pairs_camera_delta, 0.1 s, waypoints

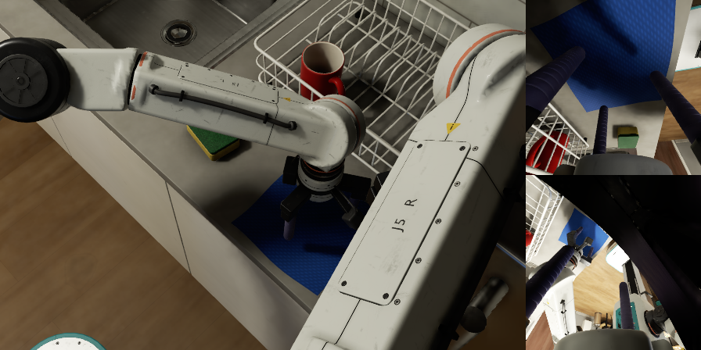R 185 51 682, -1 49 87, 72 61 -34, 116. L 85 60 1022, -1 50 87, -68 63 -37, 108. Camera 1875, 1 -49 -87

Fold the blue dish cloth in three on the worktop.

R: position x=+0 y=+0 z=-1 rotation rx=+0.0 ry=+0.1 rz=+0.0 | L: position x=+0 y=+17 z=+29 rotation rx=+0.2 ry=+0.4 rz=-0.4
